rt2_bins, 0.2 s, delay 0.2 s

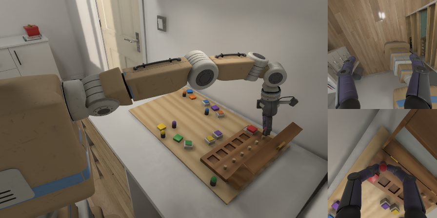R -87 -857 72, -11 -14 -98, -78 63 0, 14, tips 0 -14 145, 0 16 146. L 453 279 249, 0 0 -100, 0 -100 0, 126, tips 0 75 146, 0 -74 147. Base. Camera -452 -269 577, 75 -32 -58, -40 -92 -1

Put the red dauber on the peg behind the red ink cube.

0 128 128 121 128 128 128 255 128 128 128 128 128 128 128 128 128 128 128 128 0 128 128 128 128 128 128 128 128 128
